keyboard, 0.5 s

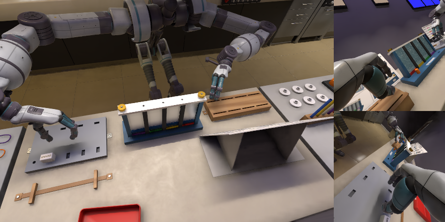R -410 589 347, 7 98 -17, 97 -3 24, 67, tips 21 14 153, 30 101 155, 6 101 154. L 241 593 584, -21 73 -65, 22 68 70, 31, tips 21 -32 153, 30 -83 155, 6 -84 155. Camera 669, 2 78 63, 100 -2 0

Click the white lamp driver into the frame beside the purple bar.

R> a46 f14 s48
